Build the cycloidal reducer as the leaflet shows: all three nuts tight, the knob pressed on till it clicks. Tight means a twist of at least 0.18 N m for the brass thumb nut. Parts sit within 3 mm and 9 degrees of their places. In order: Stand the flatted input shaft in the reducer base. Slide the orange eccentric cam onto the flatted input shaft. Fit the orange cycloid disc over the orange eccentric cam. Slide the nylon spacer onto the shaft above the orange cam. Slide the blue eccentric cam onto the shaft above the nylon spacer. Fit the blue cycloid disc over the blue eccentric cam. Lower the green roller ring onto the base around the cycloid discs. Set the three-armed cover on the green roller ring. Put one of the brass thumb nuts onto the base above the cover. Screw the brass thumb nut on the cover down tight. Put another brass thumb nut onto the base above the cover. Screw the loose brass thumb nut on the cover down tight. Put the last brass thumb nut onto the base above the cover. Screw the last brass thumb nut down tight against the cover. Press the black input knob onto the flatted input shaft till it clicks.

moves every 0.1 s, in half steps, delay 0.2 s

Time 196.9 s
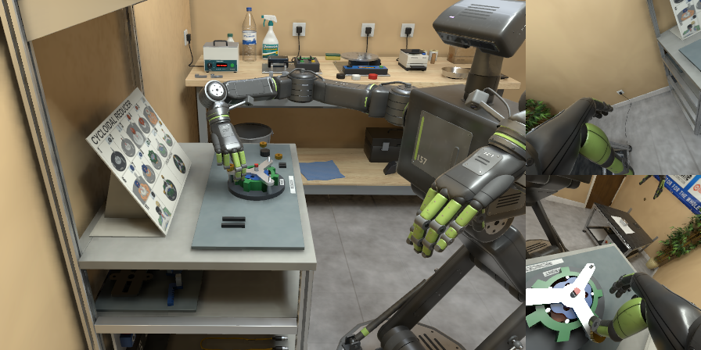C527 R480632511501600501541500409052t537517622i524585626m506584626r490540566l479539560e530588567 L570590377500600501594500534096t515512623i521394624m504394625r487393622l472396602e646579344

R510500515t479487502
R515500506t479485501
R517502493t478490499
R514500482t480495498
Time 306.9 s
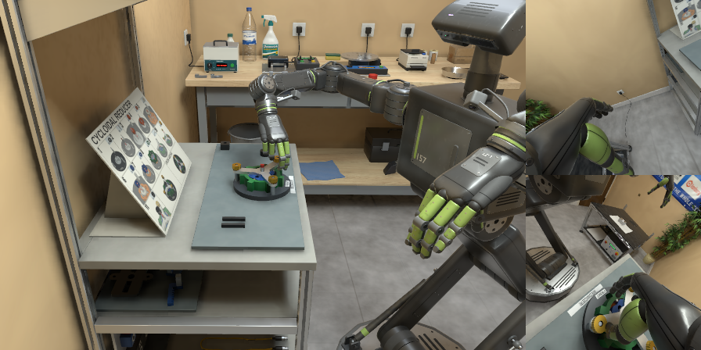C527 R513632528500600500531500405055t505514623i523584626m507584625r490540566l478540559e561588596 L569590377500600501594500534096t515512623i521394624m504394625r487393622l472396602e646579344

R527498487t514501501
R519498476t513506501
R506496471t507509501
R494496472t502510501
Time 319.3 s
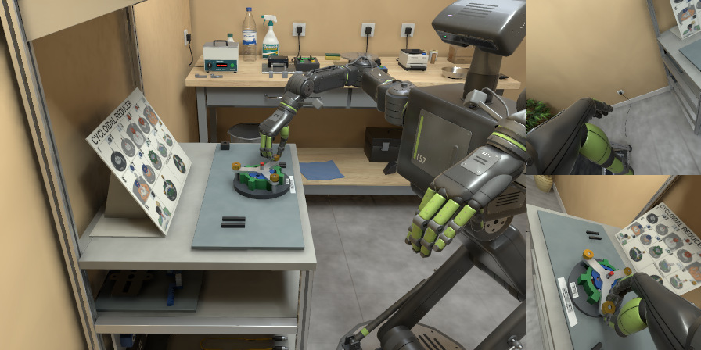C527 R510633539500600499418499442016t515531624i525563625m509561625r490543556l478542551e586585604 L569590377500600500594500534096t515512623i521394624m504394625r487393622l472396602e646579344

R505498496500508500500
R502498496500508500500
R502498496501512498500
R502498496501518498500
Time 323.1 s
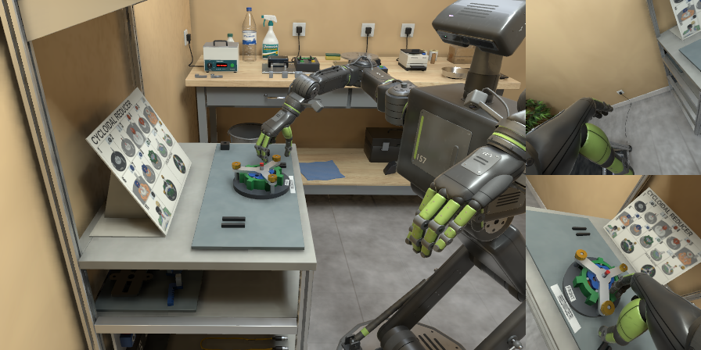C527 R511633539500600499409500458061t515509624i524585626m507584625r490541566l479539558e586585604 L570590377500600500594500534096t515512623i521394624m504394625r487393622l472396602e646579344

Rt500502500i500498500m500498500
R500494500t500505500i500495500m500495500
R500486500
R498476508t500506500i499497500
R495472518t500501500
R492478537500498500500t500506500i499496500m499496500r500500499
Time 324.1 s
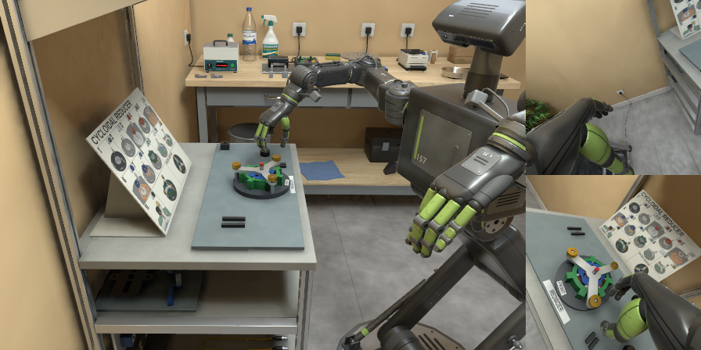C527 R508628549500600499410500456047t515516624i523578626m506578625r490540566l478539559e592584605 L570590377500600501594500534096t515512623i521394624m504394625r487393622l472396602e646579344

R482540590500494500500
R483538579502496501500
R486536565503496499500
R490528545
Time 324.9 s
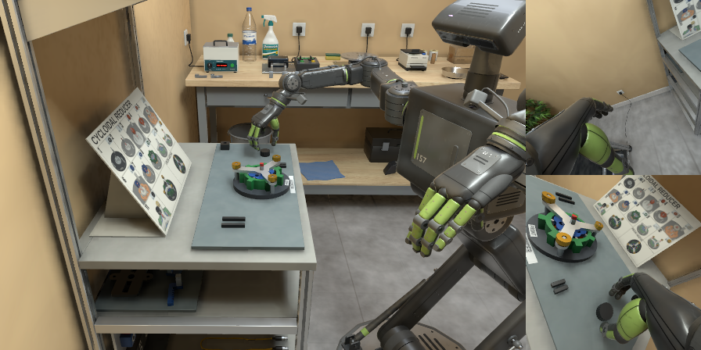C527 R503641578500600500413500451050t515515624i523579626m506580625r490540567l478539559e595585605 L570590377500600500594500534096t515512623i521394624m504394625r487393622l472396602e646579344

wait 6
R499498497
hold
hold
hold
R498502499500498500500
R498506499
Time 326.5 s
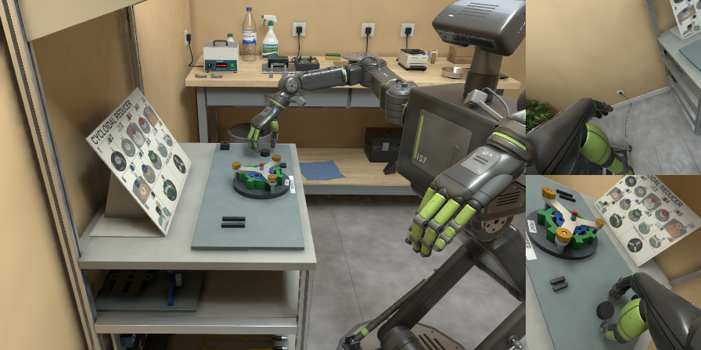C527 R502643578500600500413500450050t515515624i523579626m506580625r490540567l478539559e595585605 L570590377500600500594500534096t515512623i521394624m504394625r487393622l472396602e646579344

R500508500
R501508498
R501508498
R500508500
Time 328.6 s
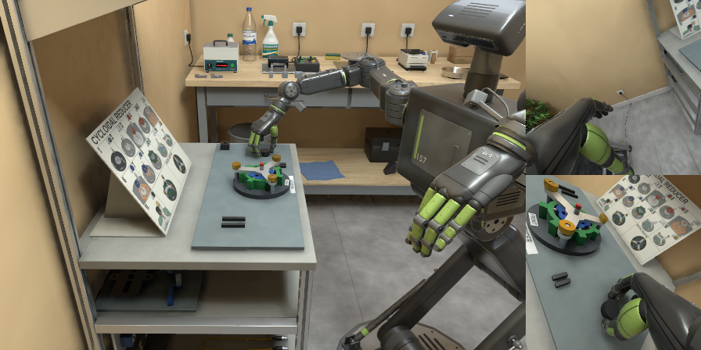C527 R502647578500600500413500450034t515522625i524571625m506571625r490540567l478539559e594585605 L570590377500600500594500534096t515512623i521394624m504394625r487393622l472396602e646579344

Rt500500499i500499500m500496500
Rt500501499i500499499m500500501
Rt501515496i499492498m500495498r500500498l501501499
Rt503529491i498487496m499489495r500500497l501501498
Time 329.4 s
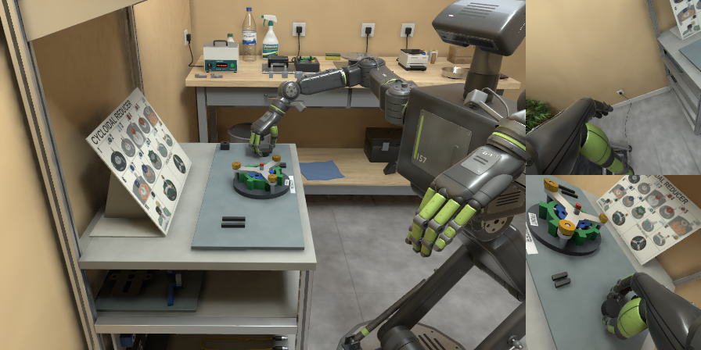C527 R502647578500600500413500450025t515527624i525567625m506567625r490540563l479540557e594585605 L570590377500600500594500534096t515512623i521394624m504394625r487393622l472396602e646579344

Rt503531488r500500497l500500498
Rt503532488i498482494m500485494r500500497l500501498
Rt503533487l500501498
Ri497481494r500501497l500501498
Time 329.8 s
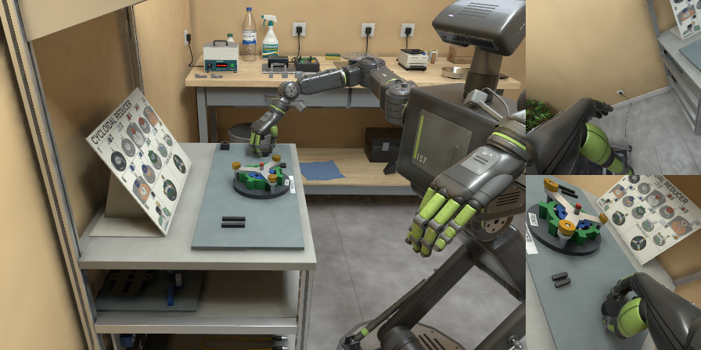C527 R502647578500600500413500450025t515527624i524567625m506567625r490540560l479540554e594585605 L570590377500600500594500534096t515512623i521394624m504394625r487393622l472396602e646579344

Rt504534486m500484493l500501498
hold
Rr500501499
hold
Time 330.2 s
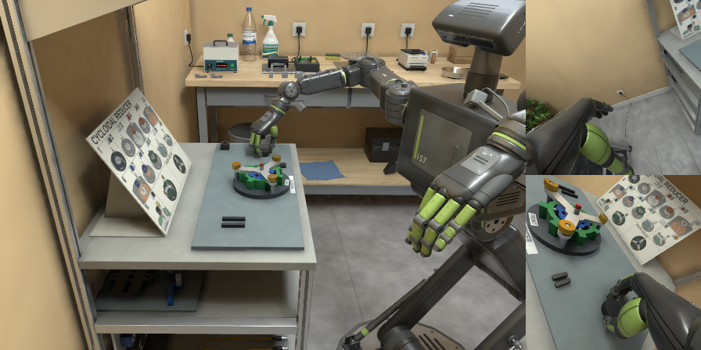C527 R502647578500600500413500450025t515527624i524567625m506567625r490541557l478541551e594585605 L570590377500600500594500534096t515512623i521394624m504394625r487393622l472396602e646579344

R501498498
R500492496r499501499
R500484491
R500472475
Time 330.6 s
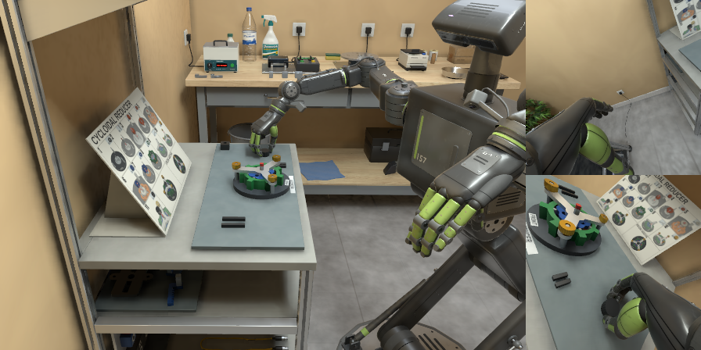C527 R502647577500600500413500450025t515527624i524567625m507567625r490542556l478542551e594585605 L570590377500600500594500534096t515512623i521394624m504394625r487393622l472396602e646579344

R498462456
R496458435500502500500
R495456418
R496454410
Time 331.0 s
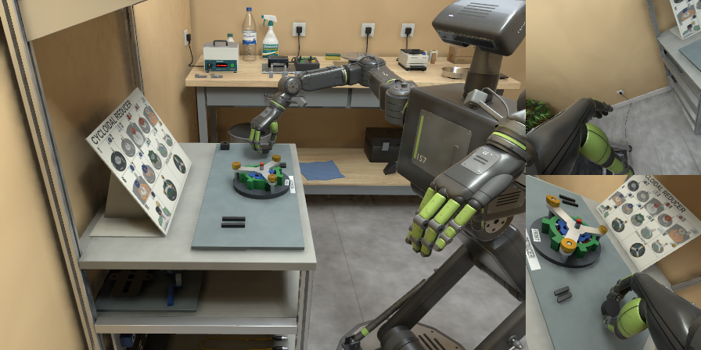C527 R502639568500600500413500451025t515527624i524567625m507567625r490543556l478542551e593584605 L570590377500600500594500534096t515512623i521394624m504394625r487393622l472396602e646579344

R495454407500502500500
R496458405
R496464405
R494472404500502500500
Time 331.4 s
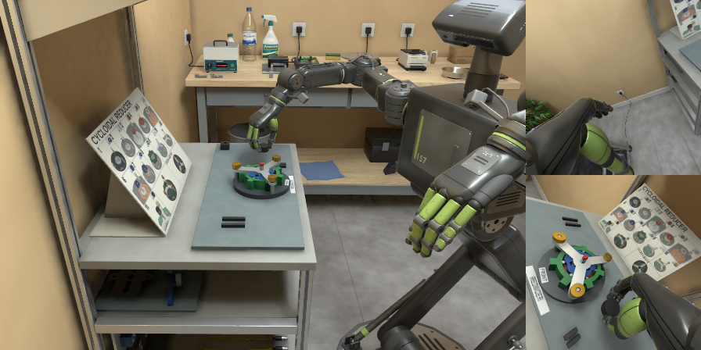C527 R501630548500600500413500451025t515527624i524567625m507567625r490543556l478542551e583585604 L570590377500600500594500534096t515512623i521394624m504394625r487393622l472396602e646579344

R496478405
R497488419
R497496437499502502500
R498502461
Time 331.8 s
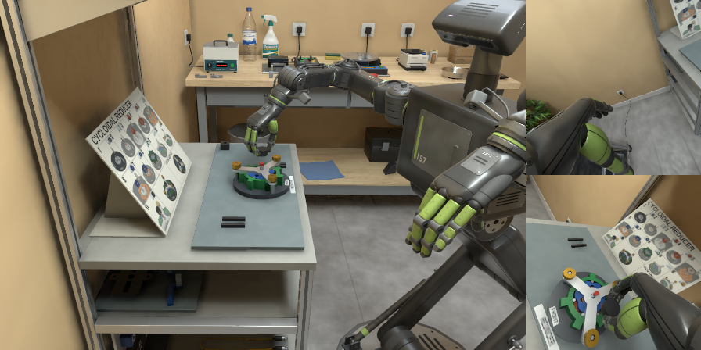C527 R500625528501600500412501452025t515527624i524567625m507567625r490543556l478542551e568587599 L569590377500600500594500534096t515512623i521394624m504394625r487393622l472396602e646579344

R500504479
hold
hold
hold
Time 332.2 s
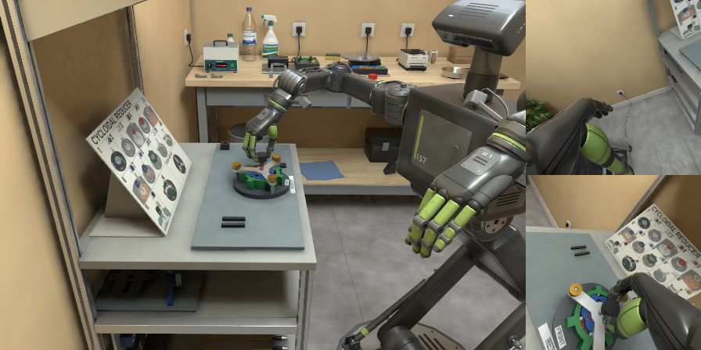C527 R500626522500600500412500453025t515527624i524567625m507567625r490543556l478542551e563588597 L569590377500600500594500534096t515512623i521394624m504394625r487393622l472396602e646579344

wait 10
R502500501
hold
R502498501
hold
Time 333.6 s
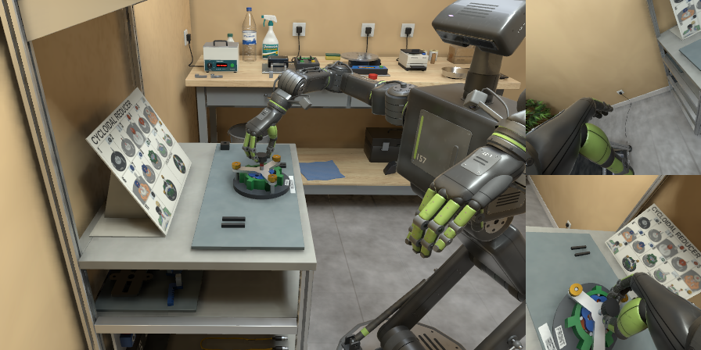C527 R500626522500600500412500453025t515527624i524567625m507567625r490543556l478542551e564588597 L569590377500600501594500534096t515512623i521394624m504394625r487393622l472396602e646579344

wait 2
R500502500
R502504501
R502506501
R503508499503500499500
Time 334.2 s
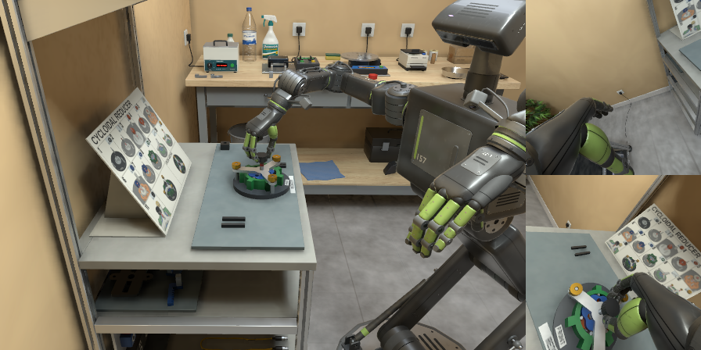C527 R500626523500600500412500453025t515527624i524567625m507567625r490543556l478542551e564588597 L569590377500600501594500534096t515512623i521394624m504394625r487393622l472396602e646579344

R503510499
R500510500500500500500
R500510500i497480493
R502510501
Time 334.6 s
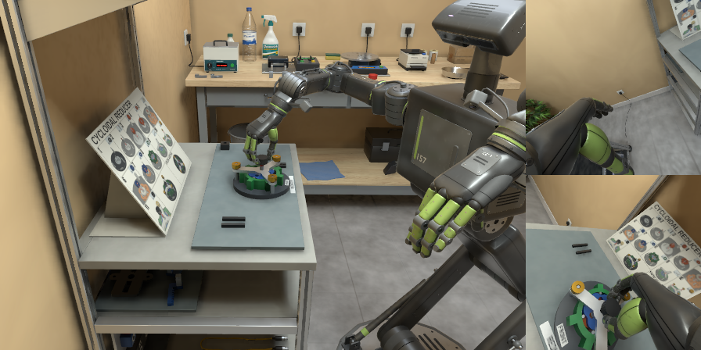C527 R500629523500600501412501453025t515527624i524567625m507567625r490543556l478542551e564589597 L569590377500600501594500534096t515512623i521394624m504394625r487393622l472396602e646579344

R502510501
R500508500
R500508500
R500510500
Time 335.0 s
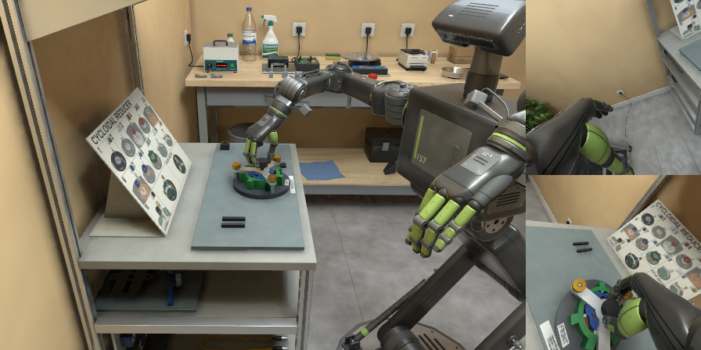C527 R500631523500600501412500453025t515527624i525567625m507567625r490543556l478542551e564589597 L570590377500600501594500534096t515512623i521394624m504394625r487393622l472396602e646579344

R500498500
hold
hold
hold
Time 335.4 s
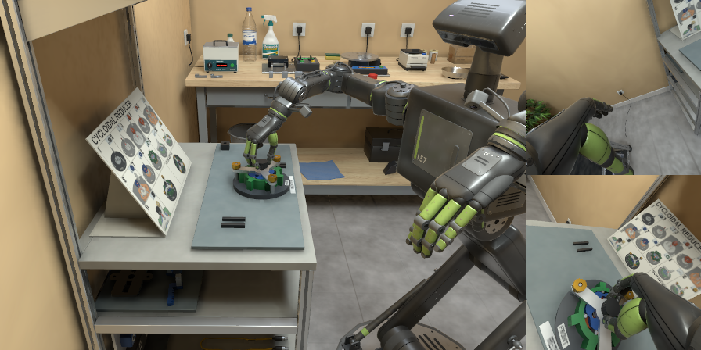C527 R500631522500600500412500453025t515527624i525567625m507567625r490543556l478542551e564589597 L570590377500600501594500534096t515512623i521394624m504394625r487393622l472396602e646579344

hold
hold
R502500501
R502504501
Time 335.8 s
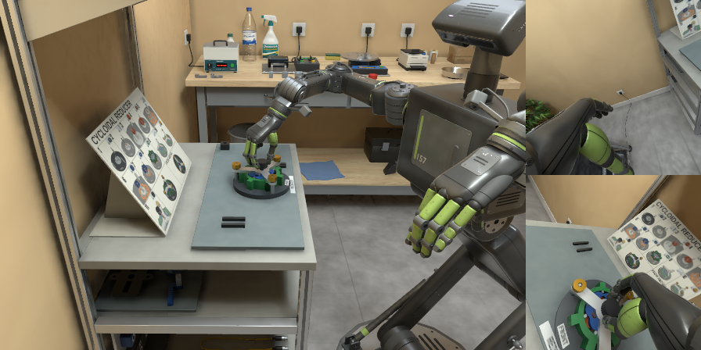C527 R500631522500600500412500453025t515527624i525567625m507567624r490543556l478542551e564589597 L570590377500600501594500534096t515512623i521394624m504394625r487393622l472396602e646579344

R502508501
R502512501
R502516501
R502520501
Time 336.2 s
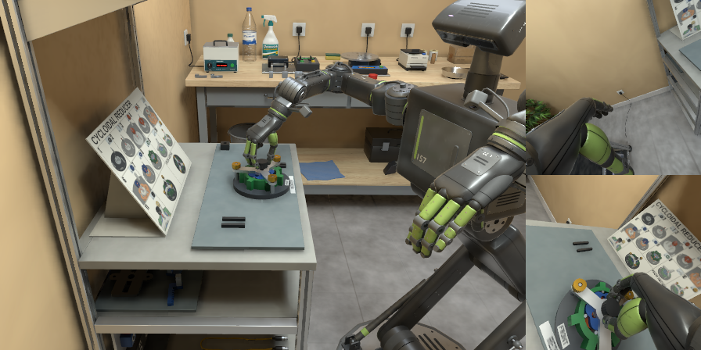C527 R500632522499600500412500453025t515527624i525567625m507567624r490543556l478542551e564589597 L570590377500600501594500534096t515512623i521394624m504394625r487393622l472396602e646579344

R501524503
R501528503
R501530503i497483494m499485494
R497500501501500498500
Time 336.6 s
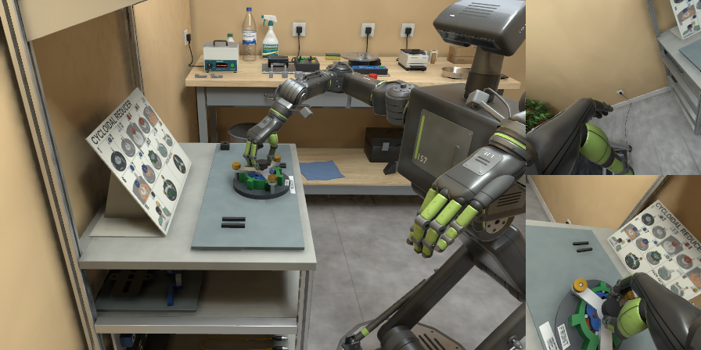C527 R500632522498600500412499453025t515527624i525566625m507566624r490543556l478542551e564589597 L570590377500600501594500534096t515512623i521394624m504394625r487393622l472396602e646579344

R499498502
hold
hold
hold
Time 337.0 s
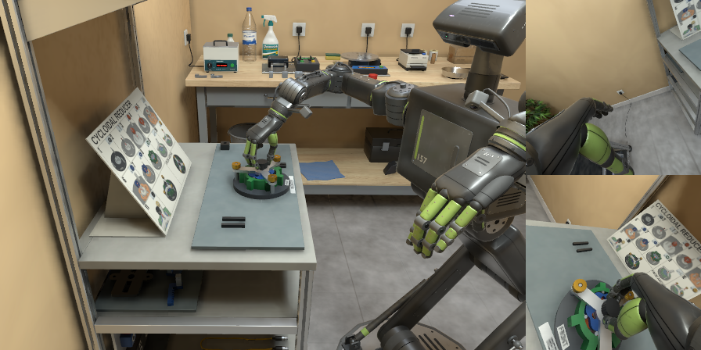C527 R500632522499600500412499453025t515526624i525566625m506566624r490543556l478542551e564589597 L569590377500600501594500534096t515512623i521394624m504394625r487393622l472396602e646579344

hold
hold
R500500500
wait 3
R500498500
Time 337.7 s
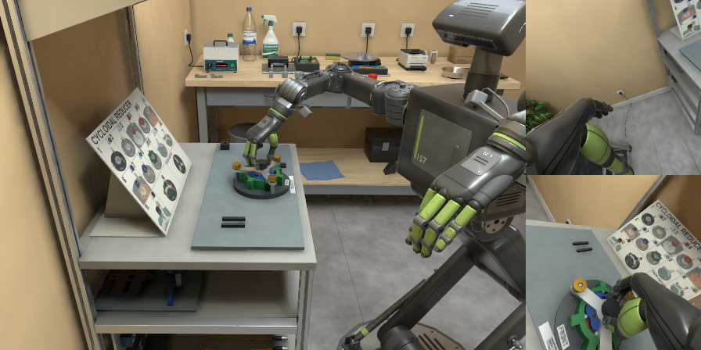C527 R500632522499600500412499453025t515527624i525566625m506566624r490543556l478542551e564589597 L570590377500600501594500534096t515512623i521394624m504394625r487393622l472396602e646579344

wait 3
Rt503532488i497484495m500486495
Rt501515496i498493498m500494498
Rt500499500i500501500m500501500
Rt500498500i500502500m500502500
Rt500496500i500504500m500504500
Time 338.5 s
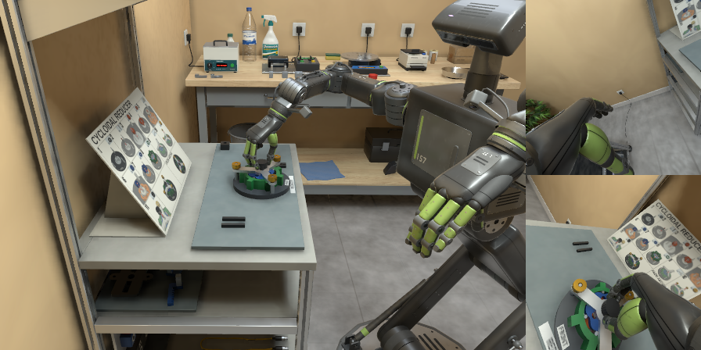C527 R500632522499600500412499453027t515525624i525567625m506567625r490543556l478542551e564589597 L570590377500600501594500534096t515512623i521394624m504394625r487393622l472396602e646579344

Rt500487499i500513500m500513500r500498502l500499501
Rt500483499i499517500m500517500r500498506l501498505
Rt500488500i499511500m500511500r500499505l500499504
Rt500496500r500500503l500499503
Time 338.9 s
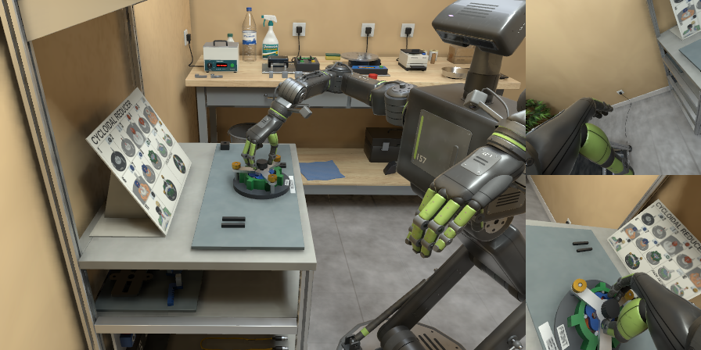C527 R500632522499600500412499453052t515513624i525580625m506580625r490541558l478540553e564589597 L569590377500600500594500534096t515512623i521394624m504394625r487393622l472396602e646579344

Rt500500501r500501504l500500502
hold
Rr500500502l501500502
Rm500500501r500500502
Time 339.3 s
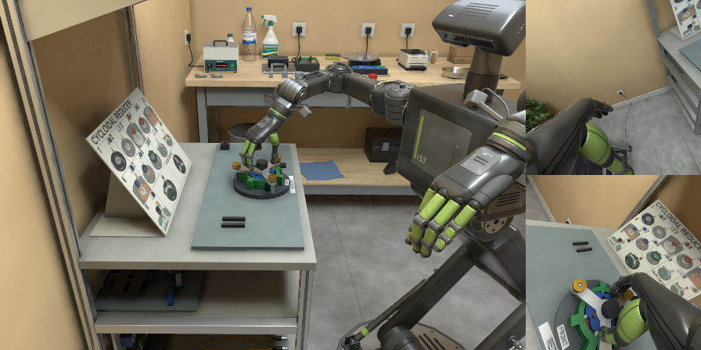C527 R500632522499600500412499453060t515509624i524584625m506584625r490541564l478540557e564589597 L569590377500600501594500534096t515512623i521394624m504394625r487393622l472396602e646579344

R502496501l500500502
R502490501501500498500r500499501l500500502
R503476504r500499501
R503462504
R505448512
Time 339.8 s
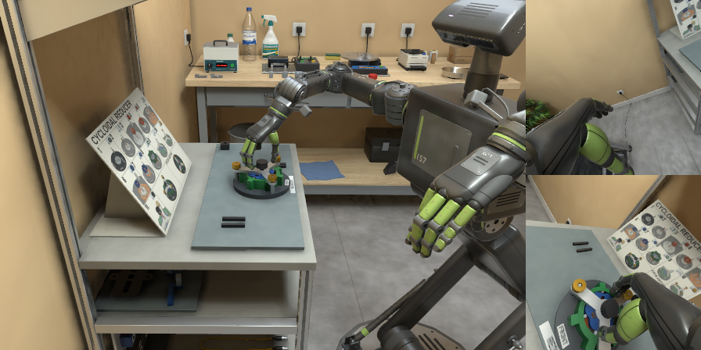C527 R500629523500600501412500453060t515509625i524584625m506584626r490540566l478539559e564589597 L569590377500600500594500534096t515512623i521394624m504394625r487393622l472396602e646579344

R509442525
R516442542
R523442555
R526444563
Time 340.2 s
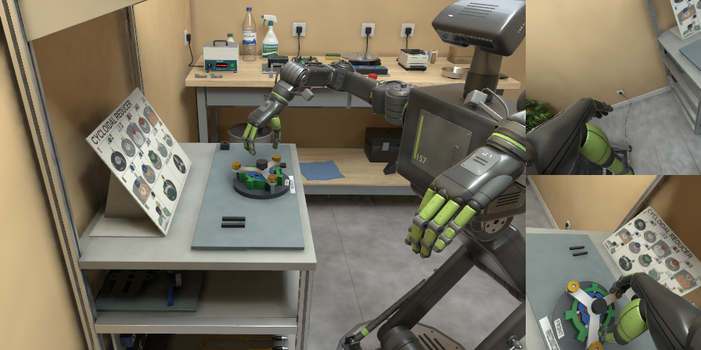C527 R502618528500600501412500453060t515509625i524584625m506584626r490540566l478539560e568587599 L569590377500600501594500534096t515512623i521394624m504394625r487393622l472396602e646579344

R525446568
R524450562
R521456554
R515466540
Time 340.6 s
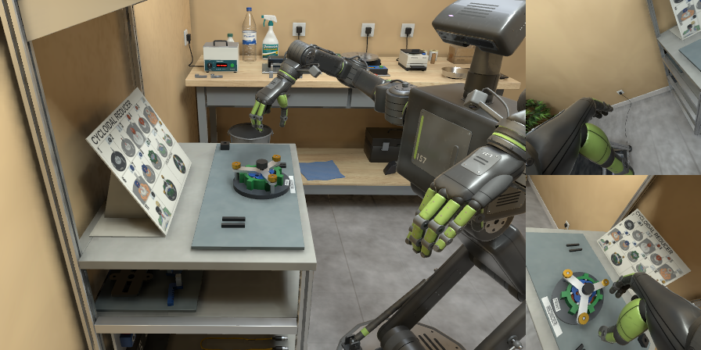C527 R508606542499600500412500453060t515509625i524584625m506584626r490540566l478539560e580585603 L570590377500600500594500534096t515512623i521394624m504394625r487393622l472396602e646579344

R509478525
R504488514
hold
hold
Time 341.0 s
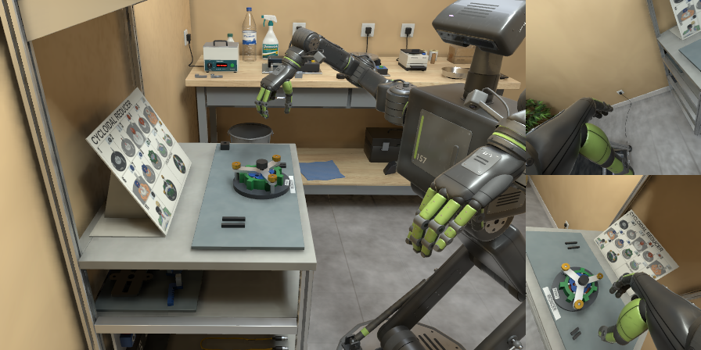C527 R511601549500600500412500453060t515509625i524584625m506584626r490540566l478539560e584585604 L570590377500600500594500534096t515512623i521394624m504394625r487393622l472396602e646579344

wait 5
R499500497
hold
hold
hold
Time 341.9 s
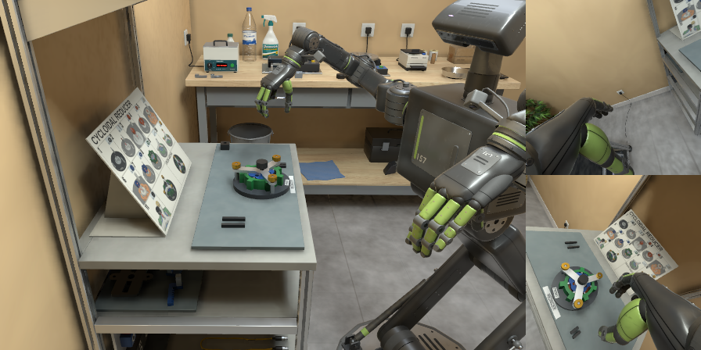C527 R511601549500600501412500453060t515509625i524584625m506584626r490540566l478539560e584585604 L570590377500600500594500534096t515512623i521394624m504394625r487393622l472396602e646579344

hold
hold
hold
hold
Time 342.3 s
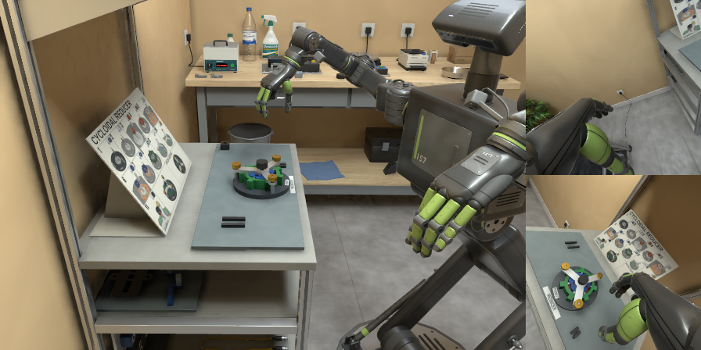C527 R511601549500600501412500453060t515509625i524584625m506584626r490540566l478539560e584585604 L570590377500600500594500534096t515512623i521394624m504394625r487393622l472396602e646579344

hold
hold
hold
hold
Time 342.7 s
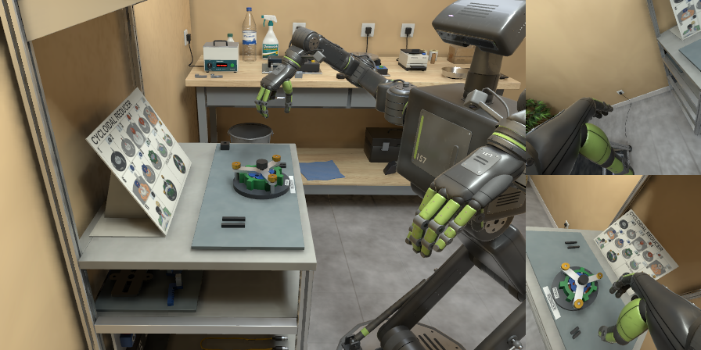C527 R511601549500600501412500453060t515509625i524584625m506584626r490540566l478539560e584585604 L570590377500600500594500534096t515512623i521394624m504394625r487393622l472396602e646579344

done
